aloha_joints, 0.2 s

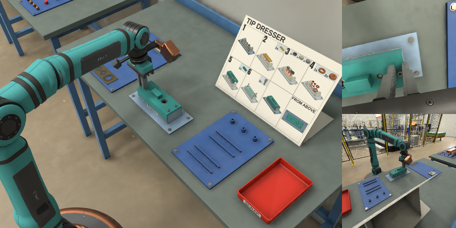R joints 3 -1 105 0 76 17, 641 -33 76, 0 0 -100, 35 94 0, 13. Camera -177 -740 1018, 56 40 -72, 52 -85 -7
[0.055, -0.018, 1.825, -0.002, 1.331, 0.297, 0.12]

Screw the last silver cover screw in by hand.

[0.072, 0.008, 1.797, 0.001, 1.335, 0.281, 0.12]
